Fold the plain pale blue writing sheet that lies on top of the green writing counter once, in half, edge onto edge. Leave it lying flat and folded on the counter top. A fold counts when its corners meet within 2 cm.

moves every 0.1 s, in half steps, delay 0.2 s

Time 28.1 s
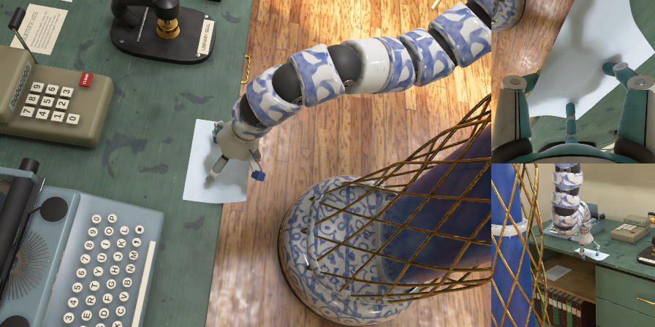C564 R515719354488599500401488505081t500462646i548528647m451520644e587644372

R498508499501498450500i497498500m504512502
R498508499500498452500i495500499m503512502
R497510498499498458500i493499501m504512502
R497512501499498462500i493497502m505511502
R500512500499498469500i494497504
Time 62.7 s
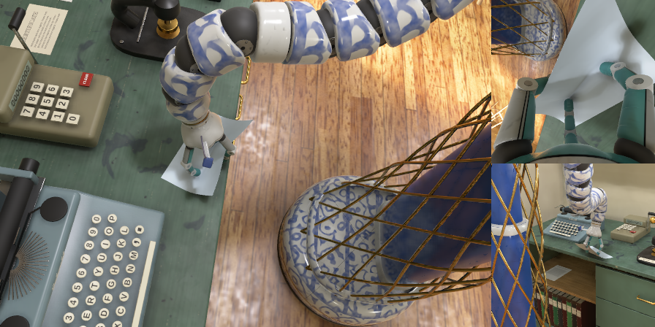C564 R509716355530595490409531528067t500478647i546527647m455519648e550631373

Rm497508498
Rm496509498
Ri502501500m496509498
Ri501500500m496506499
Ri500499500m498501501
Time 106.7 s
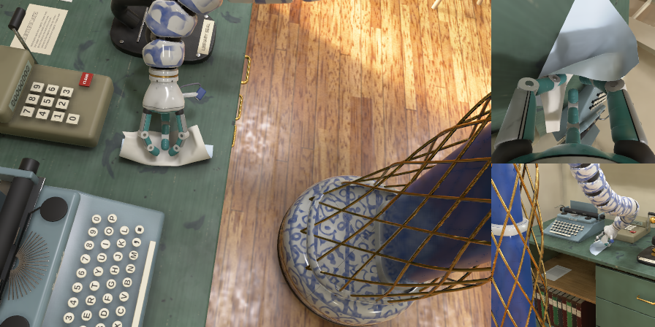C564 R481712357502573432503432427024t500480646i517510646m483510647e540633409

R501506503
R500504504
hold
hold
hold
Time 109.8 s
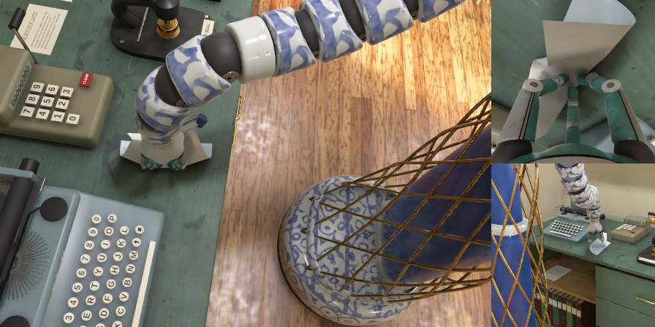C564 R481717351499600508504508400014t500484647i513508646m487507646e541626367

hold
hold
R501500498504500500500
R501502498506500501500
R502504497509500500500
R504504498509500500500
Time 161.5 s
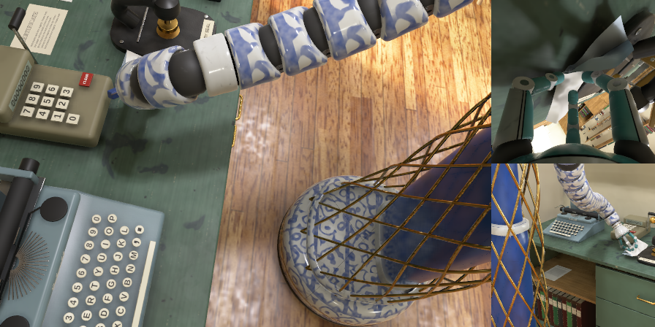C564 R474715408508576565509435575033t500474645i521512647m480512647e530636368

R505504512460500505500t500513496i484491492m515491493
R503502511456500505500t500511496m512493494
R505504512454500504500t500495503i511506504m490506504
R504504514453500505500t500490505
R500502512452500507500t500489505
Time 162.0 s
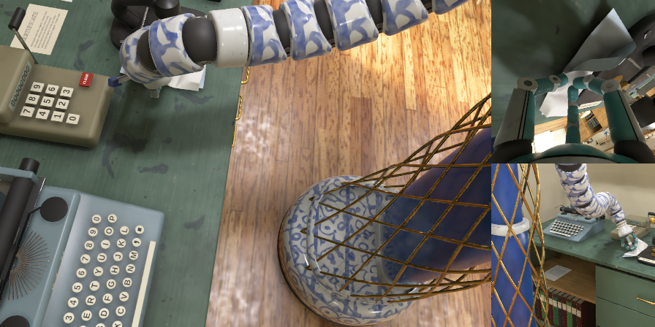C564 R474716409506589546510454588004t500485642i506503640m493503640e536640384

R500504512452500507500t500491504i507504502
R501506510452500507500i505503502
R501506510453500505500t500495502i504503502
R501508510458500506500
R500506507463500504500t500496501i503504502
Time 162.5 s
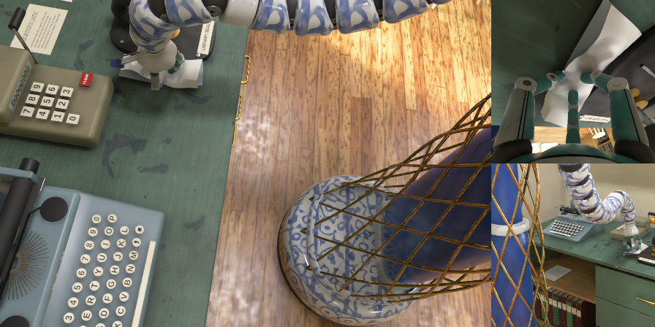C564 R475717411502599516512484598031t500475647i520511646m480512646e539641401

R500506504470500504500
R501502503480500502500t500497500
Rt500499500i503503501
Rt500503499
R500502500t500504499m499500501
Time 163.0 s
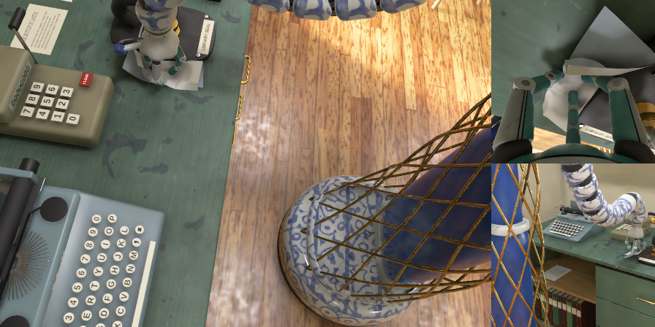C564 R475718411500600495512505599034t500471648i520511646m480512646e541642410

Rt500504499i504504502
Rt500503499
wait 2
R505502491
R508502482
R513502468
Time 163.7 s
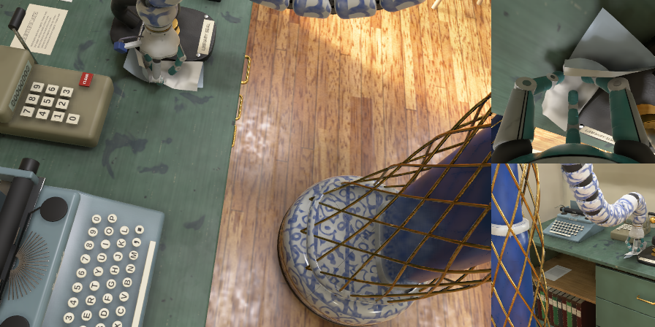C564 R475718411500600493512507599031t500476647i520512646m480512646e541642411

R518502460
R520502454m498499501
R520502454m497499501
R520502454i503500502
R519504458i503499501
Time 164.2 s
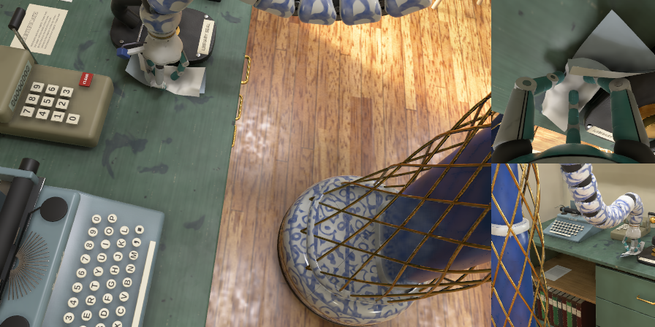C564 R477718406499600494512507599033t500476647i521515647m480512647e544644406

R517504466
R515504474i502498500m499500500
hold
Ri501498501
Ri500498501m499501500
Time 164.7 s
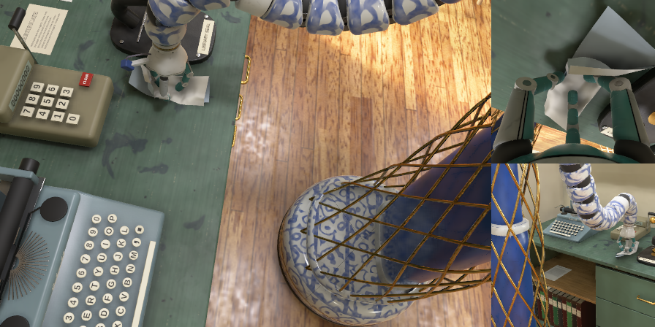C564 R480718399499600494512507599033t500476647i523514647m479511647e547645402

hold
Ri499498500
hold
hold
Rm500501500
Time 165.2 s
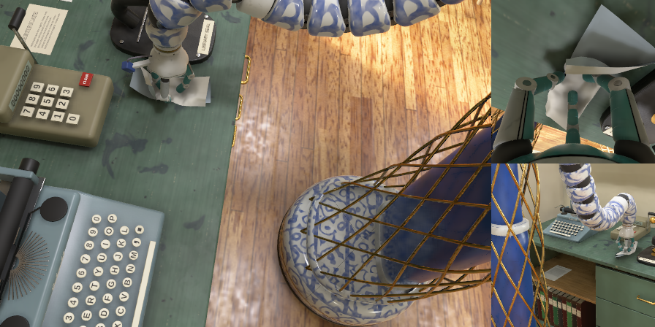C564 R480718399499600493512507599033t500476647i522512647m478512647e547645402

Ri499499500
Rt500509500
Rt500510501
Rt500510500
Rt500508499
R504502498
hold
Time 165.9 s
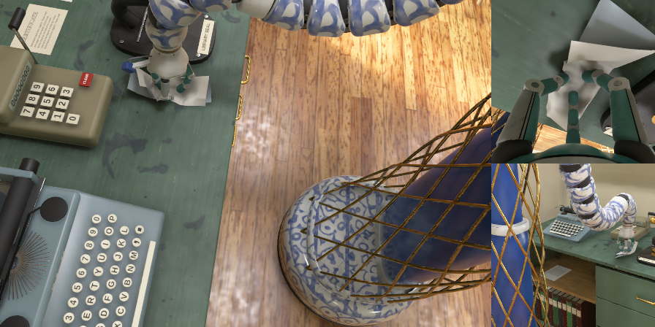C564 R480718398499600493512507599027t500485648i522512647m478513647e547645402

hold
hold
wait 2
R503502495515500497500
R502502492530500496500
R500500491537500496500
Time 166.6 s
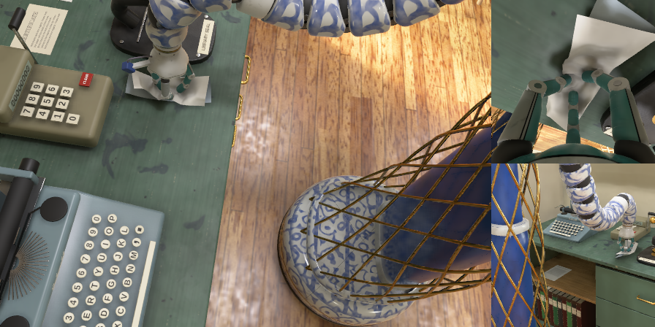C564 R480718398500600495512505599024t500488647i521511647m479513647e547645401

R501500494534500497500
R502500497
hold
R502500497507500500500
hold
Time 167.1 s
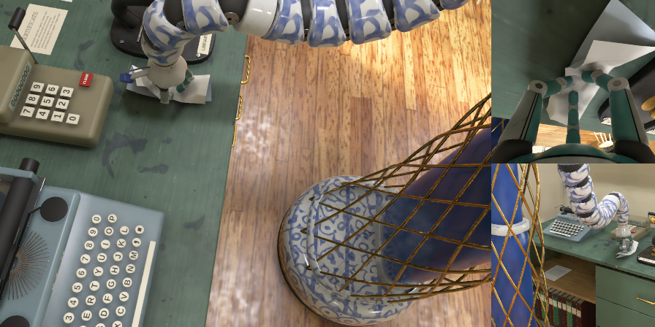C564 R480718398502599512512488599023t500491646i521511647m478513647e545645393

hold
hold
R503502499493500500500
R503502502486500501500
R503502502
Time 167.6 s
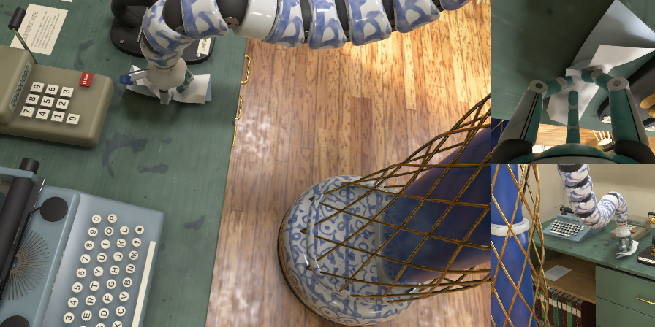C564 R480718398502599514512486598023t500491646i521511647m478513647e545644392

hold
hold
hold
Rt500489500
Rt500490500
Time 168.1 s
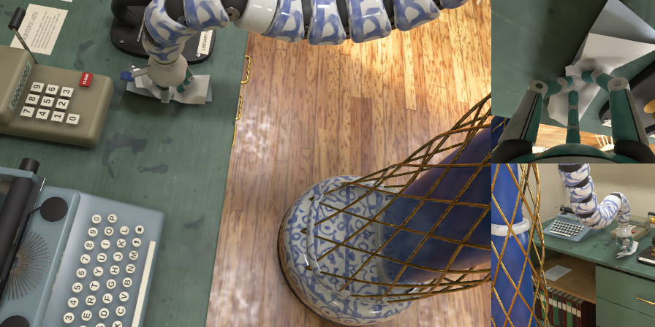C564 R480718398501600508512492599022t500491646i521511647m478513647e545645395

Rt500488501
Rt500488502
Rt500484502
Rt500484502
Rt500482502
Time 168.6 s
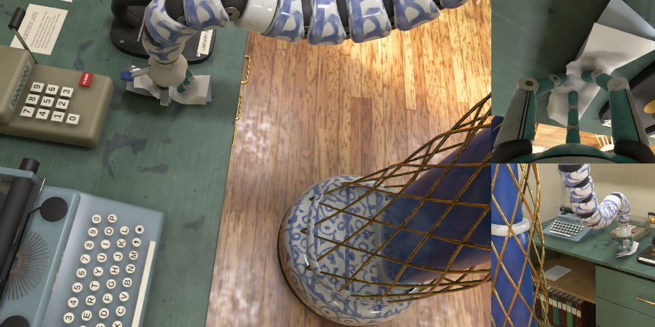C564 R480718398501600508512492599030t500480645i521511647m478513647e545645395

Rt500484502
Rt500488503
Rt500497504
Rt500499504
hold
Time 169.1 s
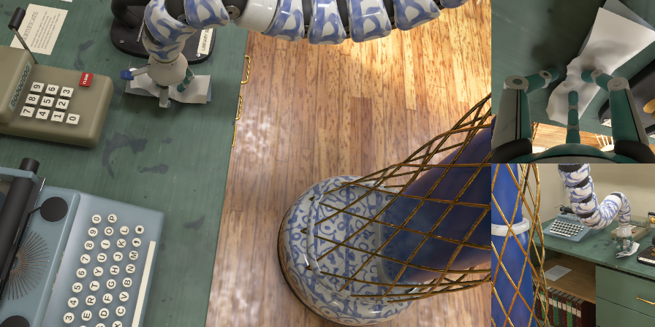C564 R480717398501600508512492599039t500467647i521511647m478513647e545645395

hold
hold
R503494499t500501498i506505500m495503500
R503480499t500488497i516510500m485509500e500494504
R503460499502500501500t500486497i515510500
R501440498499500502500t500489499
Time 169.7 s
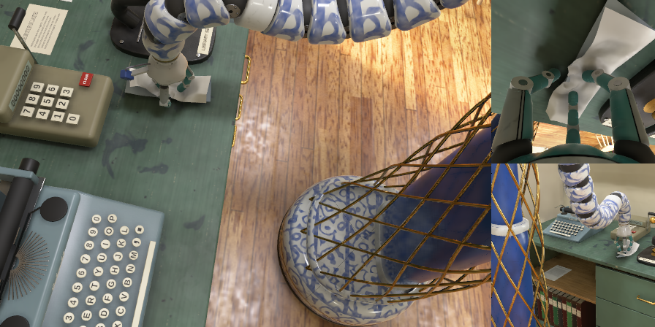C564 R481717398501600507512493599047t500466647i527515647m473516647e545644395

R501436498495500501500t500497501
R502440501491500500500t500501501m498501500
R500450500488500500500
R499460502488500500500
R501476498
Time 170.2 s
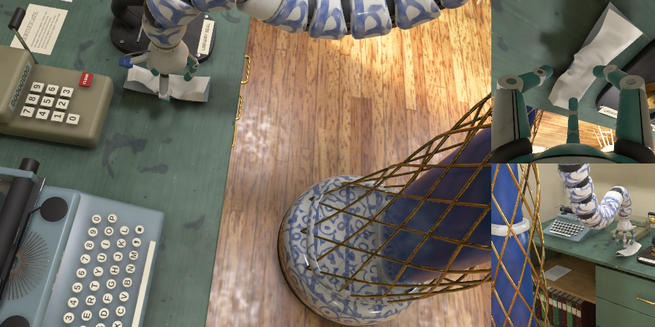C564 R480706398500600504512496599070t500457647i537522647m463522647e546641398

R503488499
hold
hold
hold
R501500505t500512500i490494500m510494500
R502502513497500501500
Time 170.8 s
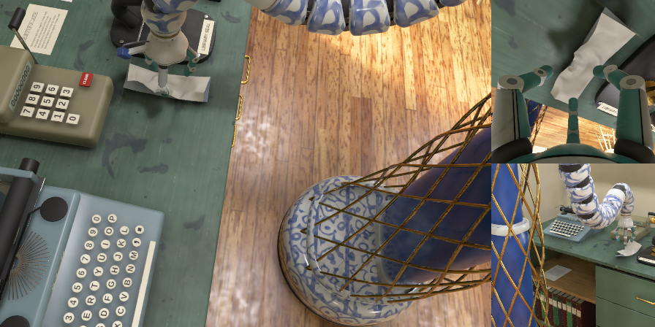C564 R480703398500600500512500599070t500457647i537522647m463522647e545640399

R501506522496500500500t500513500i489494500m511494500
R501510526495498501500t500513500i489493500m511494500
R502512529495498501500t500513500i489493500m511494500
R502516529493498500500t500508500
R502518529493498500500t500507497i490495496m509494496
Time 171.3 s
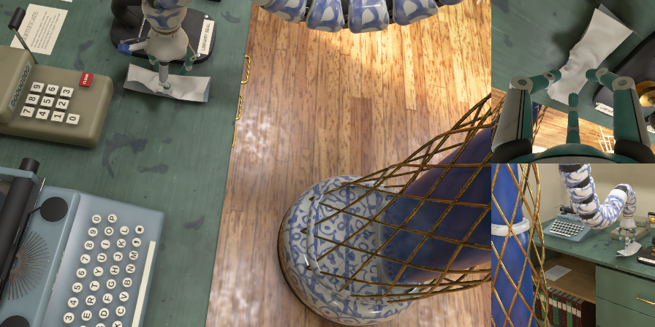C564 R480704402500600498511502599036t500475647i523513647m477514647e546641403

R501522526493498500500t500503500i496498500m504497500
R501524523495500501500t500508497i491495496m509495496
R501526519495500501500t500514494i484491491m516491491
R502528517495500501500t500502499i497498499m503499499
R502530513495500501500t500494503i507504504m494504504
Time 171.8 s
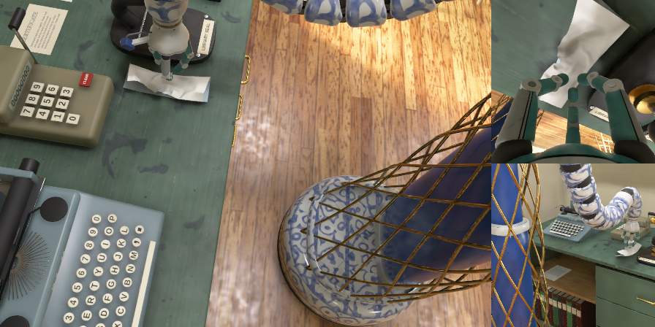C564 R481709407500600493510507599010t500486645i511507644m489507644e546642409

R504532509t500492504m492505505
R504530505497500501500
R502524504
R502516501499500502500
R500508500
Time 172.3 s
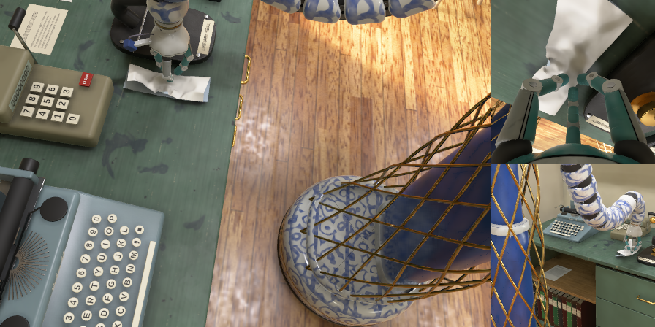C564 R481715409500600490510510599017t500483646i514508646m486509646e546644411

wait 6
R502500497
hold
hold
R501498498
hold
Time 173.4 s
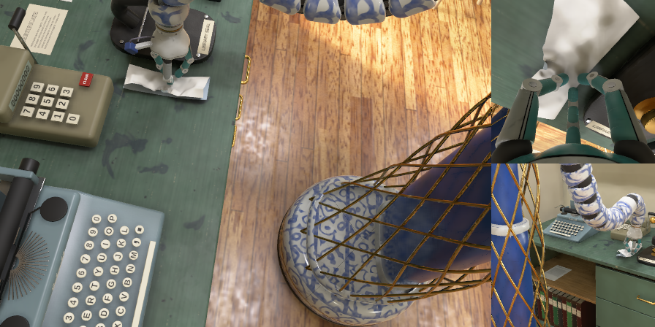C564 R481717410500599490510510599017t500483647i515508646m486509646e547645411

R498502499
R497508501500504500500
R496510500
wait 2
Ri501501501
hold
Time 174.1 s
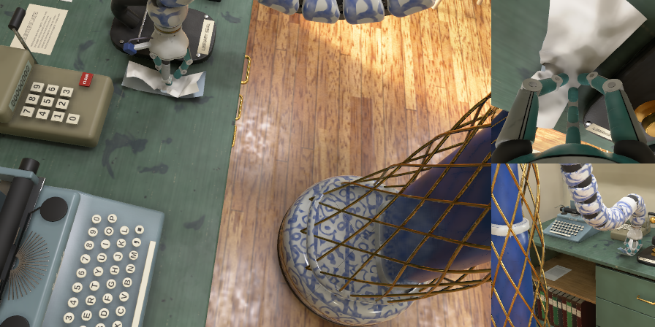C564 R480718410499599490512510599017t500483647i514508646m485508646e546645411

Ri502501501
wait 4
R504502498t500488500i514508501m488507500
R503504495t500477500i527516500m475515500
Rt500475501i539522498m463521498
R501504494t500473499i538522496m465520496
R501504494t500481499i532518496m471516496
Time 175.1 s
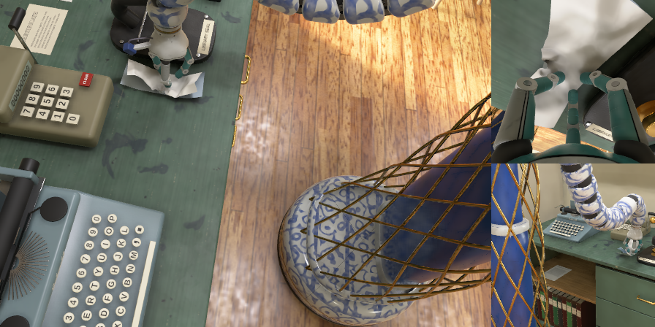C564 R480718410499599490512510599045t500468647i525515646m474515646e546645411

R502504492t500490499i521512496m482510496
Rt500502500i505503500m497502500
R502502492503500499500t500513499i479488503m520489503
Rt500523497i463479500m535480500
R502504492t500527494i455474494m543475494
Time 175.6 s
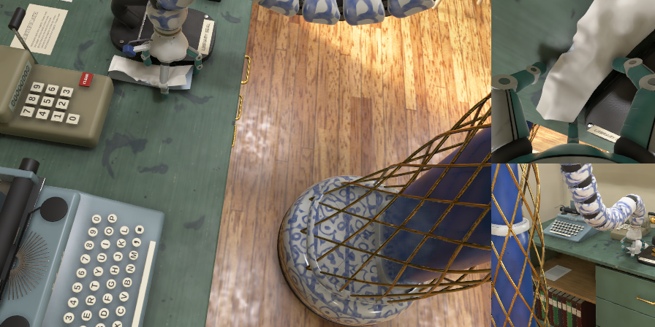C564 R479718409499599490512510599109t500449646i560535642m442533642e546645410

R502506492t500520495i468482493m531482493
R502500492t500511498i485492497m514492497
R501498494t500504502i498499503m501499503
R501500494t500501503i504502505m496502505
R501504494t500499503i505503504m495503504
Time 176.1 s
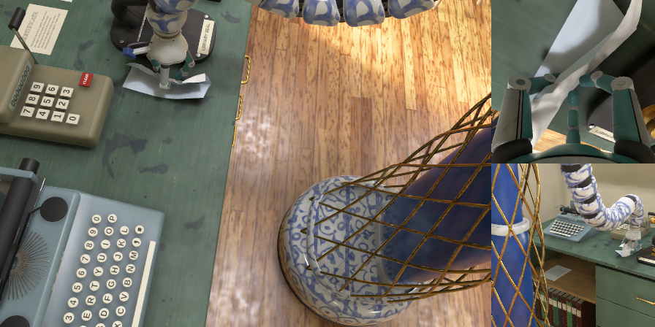C564 R479719408499600491512509599022t500479641i515509639m485509639e546645409

R500506493502500501500t500500502i504502503
R502506492m496502503
R502506492t500500501i505502503
R502506492m495502503
R500506491501500498500t500499501i506502503
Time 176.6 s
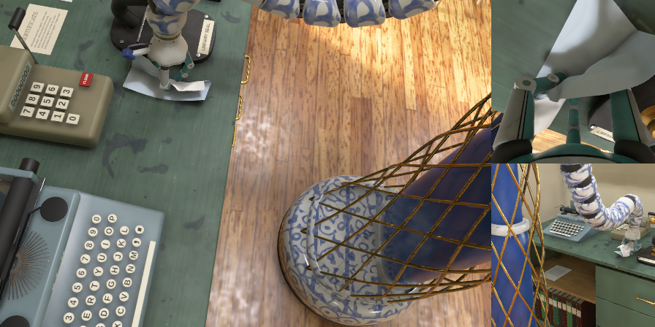C564 R479719407499600492512508599025t500479645i517511643m483511643e546645408

R500504491
hold
R501504494500500500500
R503504495
R503504495m494501503
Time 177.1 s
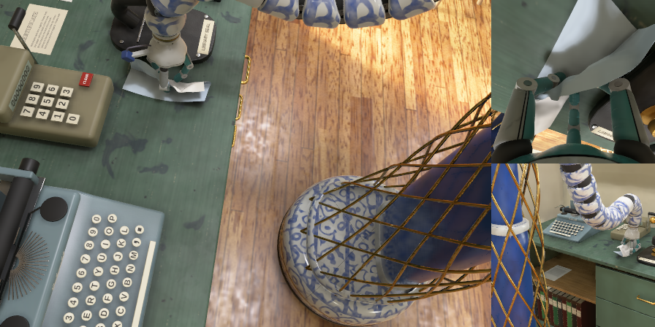C564 R479719406500600493512507599026t500478646i517512643m483512643e545645407

hold
R502504497500500500500i506501503
hold
hold
R504494498t500498501i507502503m493501503
R504482498t500490501i513505503m488504503
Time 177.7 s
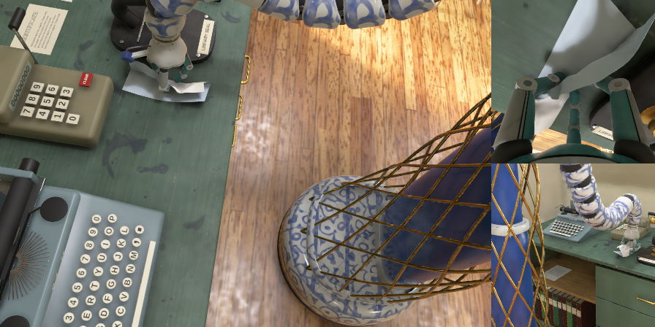C564 R479718406500600493512507599027t500478646i517512644m483513644e545645407

R502466497500500500500t500482500i518508502m483507502
R502452497503500499500t500482500i516508501m485508501
R500444496504500500500
R501442494507500500500m495503500
R501444494
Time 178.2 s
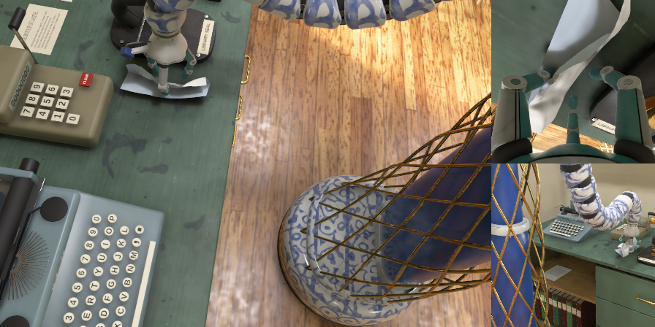C564 R479712405499600494512506599066t500459647i535521647m465520647e545643406

R501444494506500497500
R499446495505500499500e488476516
R499450495e489470544
R501454494504500498500e490464561
R501454494504500498500e489456560
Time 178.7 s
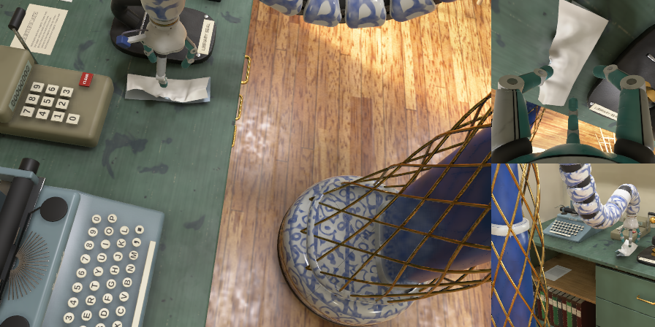C564 R479702405500600498512502599069t500457647i537522647m463521647e544639407

R502454492e488456549
R501460494503500499500e491460536
R503470495e493470524
R502482497e495482513
hold
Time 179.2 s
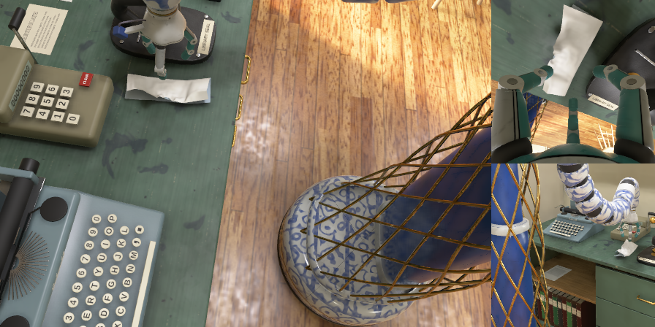C564 R479694404500600500512500599069t500457647i537522647m463521647e543631417

hold
hold
hold
R502502497t500491500i508505500m492505500
R502506497500498500500t500479500i518510500m481511500e500498504
R501512494t500469500i527516500m473516500e500496507
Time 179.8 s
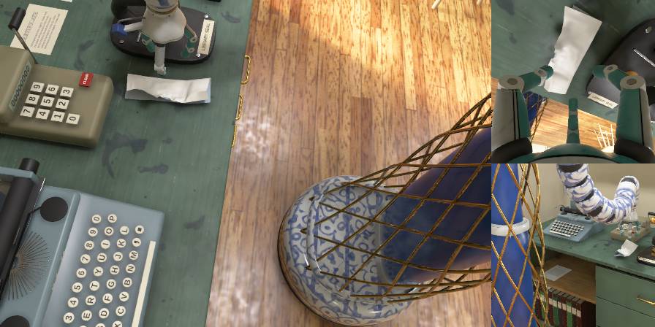C564 R479693404500600500512500599073t500455647i539522647m462522647e542630417

R502514492499496502500t500472500i524513500m476513500e502498508
R502514492499496502500t500484500i518510499m483510499e502498508
R503514490497496501500t500493500e503498506
R501516489497496501500t500495499e501498505
R500516491e502498504
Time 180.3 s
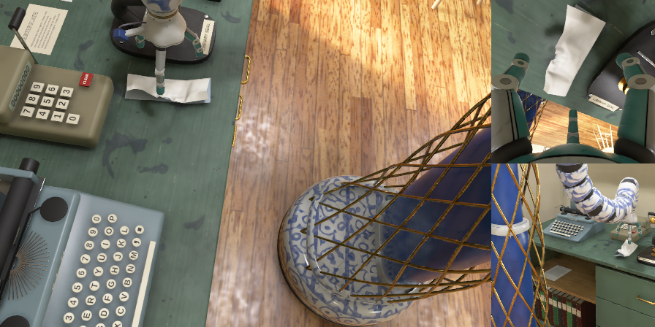C564 R479696403501600499510501600142t500420647i570540647m430541647e543630418

R502516492497496501500t500499499e501498505
R503516490e502498504
R504516493t500501500e502498504
R502516492499496502500e502498501
R500516491
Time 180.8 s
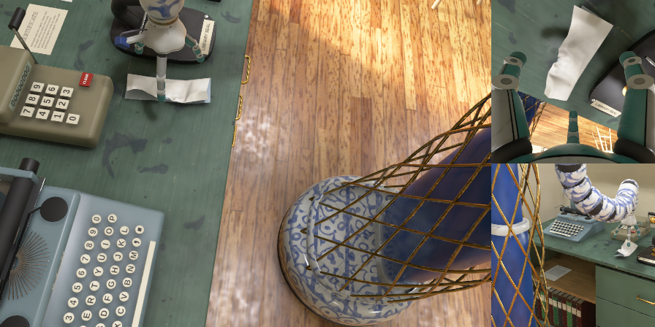C564 R480700402501600497508503600142t500418646i571541647m429541647e543630419

R500516491497496501500
R500516491497496501500
R503516490
R503516490499496502500
R503516490
